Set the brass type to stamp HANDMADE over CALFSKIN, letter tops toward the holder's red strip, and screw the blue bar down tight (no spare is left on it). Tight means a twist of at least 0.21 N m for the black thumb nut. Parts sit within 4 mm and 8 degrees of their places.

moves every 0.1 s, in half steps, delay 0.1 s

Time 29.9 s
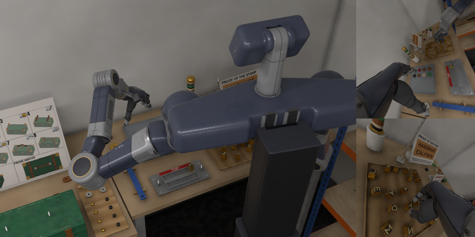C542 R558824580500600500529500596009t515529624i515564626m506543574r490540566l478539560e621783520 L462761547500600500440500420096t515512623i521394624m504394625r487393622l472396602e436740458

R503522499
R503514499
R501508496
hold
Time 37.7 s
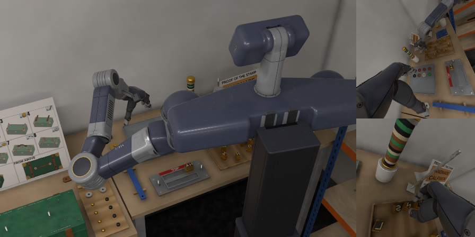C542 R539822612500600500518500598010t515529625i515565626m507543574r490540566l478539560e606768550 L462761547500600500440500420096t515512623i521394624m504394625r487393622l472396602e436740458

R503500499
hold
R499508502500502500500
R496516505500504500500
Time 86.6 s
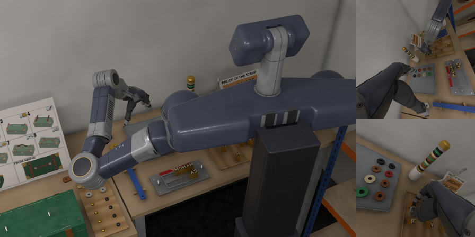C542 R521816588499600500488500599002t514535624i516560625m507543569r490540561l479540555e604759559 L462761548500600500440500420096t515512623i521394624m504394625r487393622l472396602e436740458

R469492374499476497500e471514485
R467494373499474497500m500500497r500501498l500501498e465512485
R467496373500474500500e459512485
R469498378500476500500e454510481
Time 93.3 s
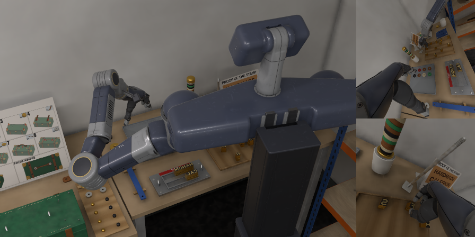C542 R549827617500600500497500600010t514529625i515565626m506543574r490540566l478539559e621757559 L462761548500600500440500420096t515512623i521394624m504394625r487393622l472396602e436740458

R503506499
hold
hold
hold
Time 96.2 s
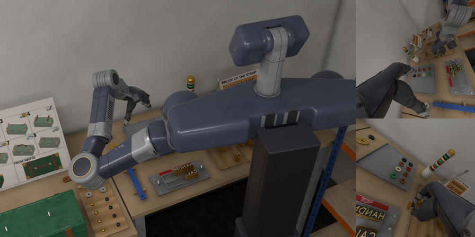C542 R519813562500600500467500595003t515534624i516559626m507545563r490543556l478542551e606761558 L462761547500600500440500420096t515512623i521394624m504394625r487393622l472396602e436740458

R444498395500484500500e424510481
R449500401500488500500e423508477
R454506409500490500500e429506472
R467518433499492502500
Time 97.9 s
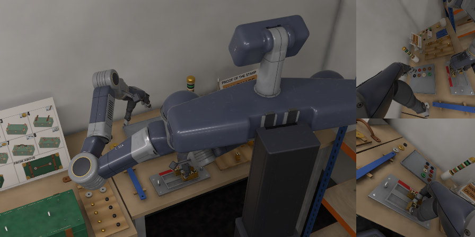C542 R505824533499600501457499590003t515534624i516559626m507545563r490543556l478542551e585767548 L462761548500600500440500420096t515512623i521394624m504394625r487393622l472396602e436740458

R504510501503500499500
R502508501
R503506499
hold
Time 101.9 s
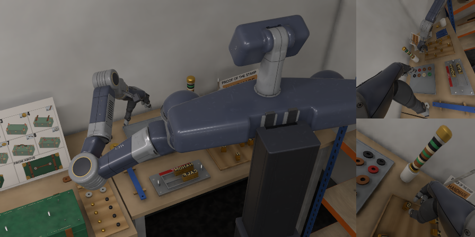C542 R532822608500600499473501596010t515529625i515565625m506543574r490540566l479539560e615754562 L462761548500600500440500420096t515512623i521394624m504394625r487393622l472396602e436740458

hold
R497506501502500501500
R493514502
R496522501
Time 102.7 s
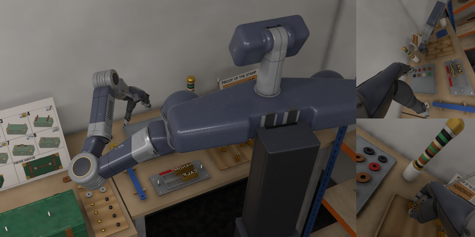C542 R531828609500600500473500596010t515529625i515565625m506543574r490540566l479539560e612757561 L462761548500600500440500420096t515512623i521394624m504394625r487393622l472396602e436740458

hold
hold
Rt500505500i500496500
hold
Rt500505500i501495500
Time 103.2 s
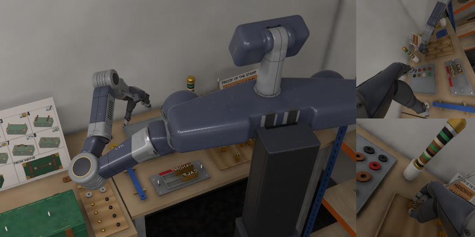C542 R531829609500600500473500596008t515531625i515563625m506543574r490540566l479539560e612757560 L462761547500600500440500420096t515512623i521394624m504394625r487393622l472396602e436740458

Rt500505500i501495500
Rt500502499i500497499
Rt500507497i501493497m500500499r500500498l500500498
R503494499t501513495i502488495m500500497r500500497l500500497
R503474499t501515495i502487495l501500497
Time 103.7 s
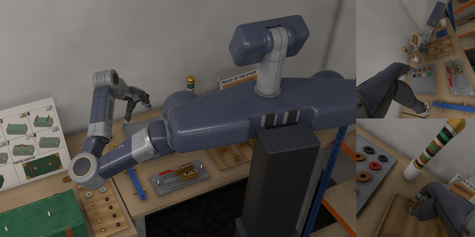C542 R531829609500600500473500596004t515533624i516561625m506543574r490540566l479539560e612757560 L462761547500600500440500420096t515512623i521394624m504394625r487393622l472396602e436740458

R499452496m500500497r500500497l501501497e505478515
R492442476500498500500m500500497r500500497
R483444452m500500497l500500498
R471460421498496499500m500500497r500500497l500500498
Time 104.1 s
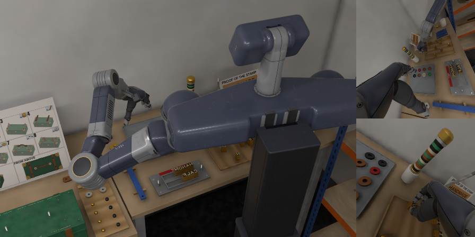C542 R530820607499600500473499596003t515534624i516560625m506544570r491540562l479540556e614754562 L462761548500600500440500420096t515512623i521394624m504394625r487393622l472396602e436740458

R460478398501492498500e475508498
R455490388501492498500m500500497r500500497l500501498e465512496
R456492386500492500500e460514494
R456494386498490499500e455516490
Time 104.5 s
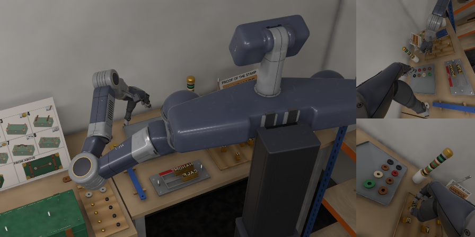C542 R522814587500600501469499595003t515534624i516560625m506544567r491540559l479540554e610755562 L462761547500600500440500420096t515512623i521394624m504394625r487393622l472396602e436740458

R456494386498490499500t502514496i502488496m500500497r499501499l500501498e447514487
R456496386500490500500e440514485
R458498387500490500500e435512481
R457498389500492500500i502487496m500501499r500501499l500501499e430512477
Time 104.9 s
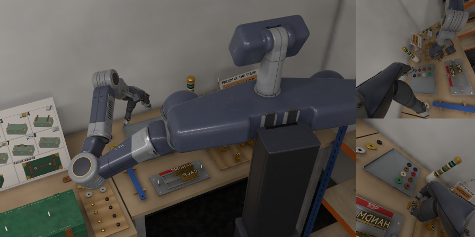C542 R512814562500600500462500592003t515534624i516560625m506544564r490540557l479541552e598759559 L462761548500600500440500420096t515512623i521394624m504394625r487393622l472396602e436740458

R456500391500492500500e428510470
R460506398500492500500e431510467
R468512412t502513496r500502499e440508466
R482530443497498501500e467512473
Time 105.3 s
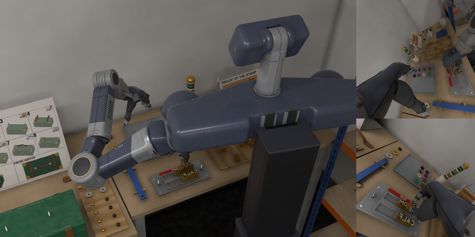C542 R502814539501600501456500590003t515535624i516560625m507545563r490541556l478542551e583761553 L462761547500600500440500420096t515512623i521394624m504394625r487393622l472396602e436740458

R496544475e492514482
R506544496500498500500
R508536501
R506520502
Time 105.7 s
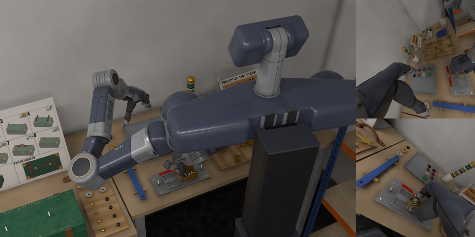C542 R500822531501600500455500589003t516535624i516560625m507545563r490543556l478542551e579764548 L462761547500600500440500420096t515512623i521394624m504394625r487393622l472396602e436740458

R503504499
hold
hold
hold
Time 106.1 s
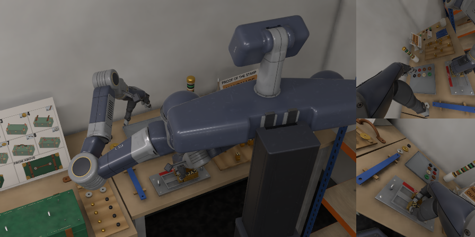C542 R500825531501600500455500589003t516535624i516560625m507545563r490543556l478542551e580765548 L462761547500600500440500420096t515512623i521394624m504394625r487393622l472396602e436740458

hold
R506498500504500501500
R508500501506500502500
R507504498
R505506498502500501500
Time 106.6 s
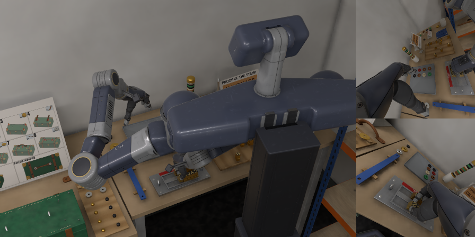C542 R501825532500600502455498589003t516535624i516560625m507545563r490543556l478542551e580765548 L462761548500600500440500420096t515512623i521394624m504394625r487393622l472396602e436740458

R504508499
R502508501
R502504501
hold
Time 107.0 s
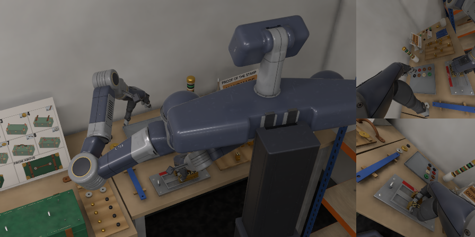C542 R502827532500600503455497589003t516535624i516560625m507545563r490543556l478542551e581766547 L462761547500600500440500420096t515512623i521394624m504394625r487393622l472396602e436740458

hold
Rt501506498i501493498
Rt499500500i500499500
Rt500498500i500501500
Rt500497500i500503500
Ri500503500
Rt500498500
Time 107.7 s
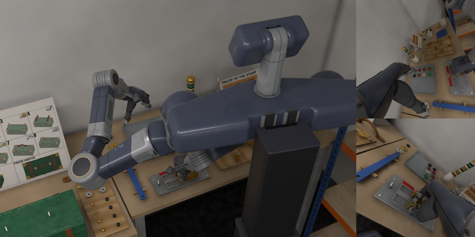C542 R502827532500600503455497589007t515532624i516563625m507545563r490543556l478542551e581766547 L462761547500600500440500420096t515512623i521394624m504394625r487393622l472396602e436740458

Rt500498500m500499503r500499502l500499502
Rm500498504r500499504l500499503
Rm500499507r500497505l501498506
Rt500499500m500500505r500499506l500499504
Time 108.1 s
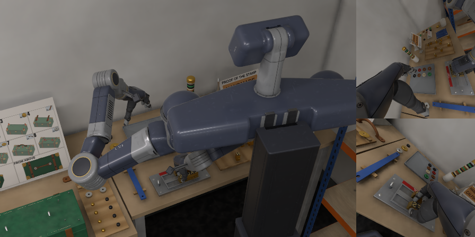C542 R502827532500600503455497589009t515530624i515565626m507543566r490542558l478541553e581766547 L462761547500600500440500420096t515512623i521394624m504394625r487393622l472396602e436740458

R503486499m500500503
R503462499496500499500m500500502r500500504l500500502
R508448518494500498500m500500502e508480524
R523446549m500500502r500500502e531476539
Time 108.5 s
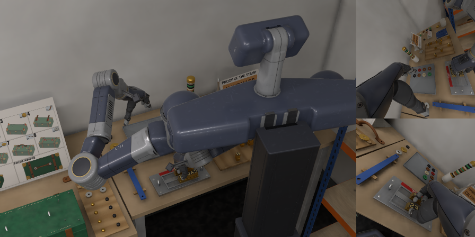C542 R502822532500600501455499589010t515529624i515565626m507543570r490540564l478540557e581765548 L462761547500600500440500420096t515512623i521394624m504394625r487393622l472396602e436740458

R541454576m500500502l500500501e557480542
R558466593500502500500m500500502l500500501e581482542
R569472597r500500501e593480536
R579476592500502500500m499501502e601480528
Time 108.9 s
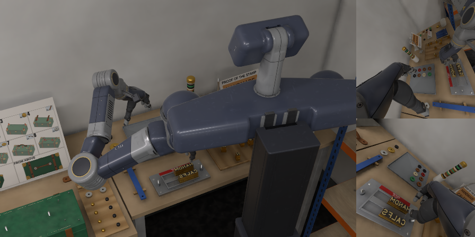C542 R511813550501600500455500589010t515529624i515565626m507543573r490541566l478540558e593761557 L462761548500600500440500420096t515512623i521394624m504394625r487393622l472396602e436740458

R586480586l501499501e606478519
R594482576500502500500e609476510
R601484568e613472498
R609488556500502500500e617468487
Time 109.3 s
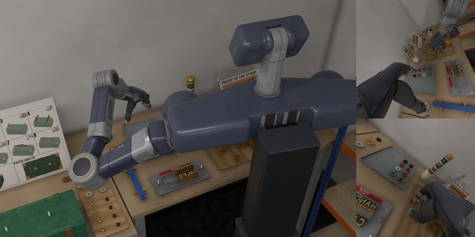C542 R530809568500600500456500590010t515529624i516565626m506544574r490540566l479539559e616756561 L462761547500600500440500420096t515512623i521394624m504394625r487393622l472396602e436740458

R616490544500504500500e620464475
R620494533e618460462
R623502519500502500500e615458446
R624508504500502500500e611456434
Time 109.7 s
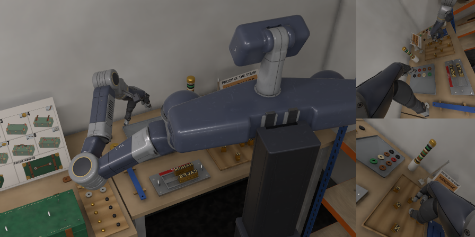C542 R555807577500600500458500591010t515529624i516565626m506544574r490540566l479539559e642748556 L462761548500600500440500420096t515512623i521394624m504394625r487393622l472396602e436740458

R618516491e597458426
R604526482500502500500e578466424
R582536479
R558544481498502499500
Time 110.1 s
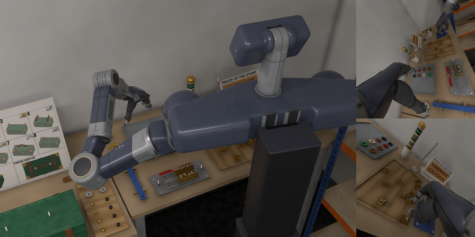C542 R579812575499600501459499591010t515529624i516565626m506544574r490540566l479539559e664740540 L462761547500600500440500420096t515512623i521394624m504394625r487393622l472396602e436740458

R534544487
R515540493
R503528497
hold
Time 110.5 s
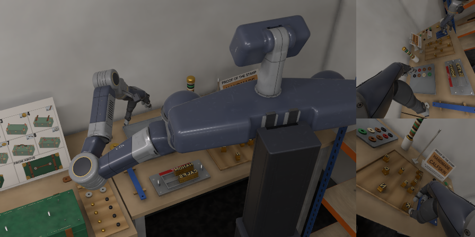C542 R585821573500600500460500591010t515529624i516565626m506544574r490540566l479539559e668741531 L462761548500600500440500420096t515512623i521394624m504394625r487393622l472396602e436740458

hold
hold
hold
R497508501
R493516502
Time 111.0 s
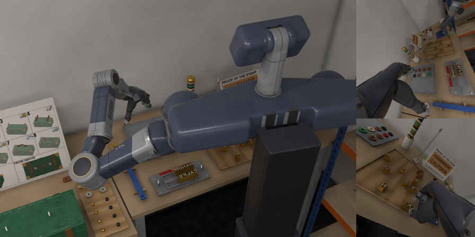C542 R585822573500600500460500591010t515529624i516565626m506544574r490540566l479539559e668742531 L462761547500600500440500420096t515512623i521394624m504394625r487393622l472396602e436740458

R494524500
R498526499503502499500
R501522498
R503514497500500500500
